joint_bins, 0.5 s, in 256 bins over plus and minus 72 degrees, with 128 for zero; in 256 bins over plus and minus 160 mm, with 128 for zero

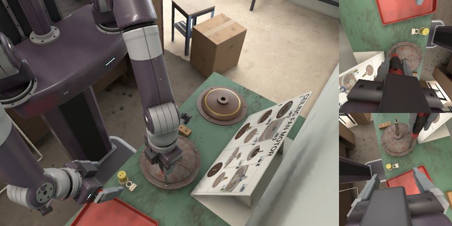R joints 22 14 59 88 51 45 -154, 369 -183 206, 4 58 -82, 100 -7 0, 94. L joints -31 42 26 71 0 41 -72, 466 -53 207, 0 0 -100, -98 22 0, 33. Torso joints 864. Base. Camera 676 -288 865, -38 47 -80, 78 63 0

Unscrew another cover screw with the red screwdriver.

128 128 128 128 128 128 128 255 128 127 129 130 127 126 76 63 128 128 128 128
